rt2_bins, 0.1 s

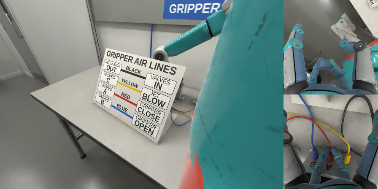R 292 -584 50, -20 -8 -98, 72 -69 -9, 90, tips 0 -95 109, 95 0 109, 0 8 124, -9 0 125. L 416 46 599, 0 0 -100, 0 -100 0, 50, tips 0 32 123, 73 0 123, 0 -32 123, 17 0 79. Base. Head -57 35. Camera 123 -74 414, 44 -69 -58, -84 -54 0

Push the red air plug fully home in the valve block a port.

0 128 129 128 128 128 128 82 128 128 128 128 128 128 128 128 128 127 128 129 128 128 128 128 128 128 155 128 128 128 128 128 128 128 128 128 128 128 128 128 128 128 128 128
